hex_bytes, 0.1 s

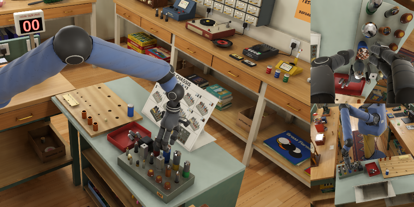R 122 978 1221, -2 100 -4, -59 -4 -81, 37, tips 0 -30 176, 15 29 178, -15 29 178. Base. Camera 1127, 3 53 85, 100 -6 0

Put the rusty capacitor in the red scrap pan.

7FF807822800800800C16800800800800800800800800800800800800
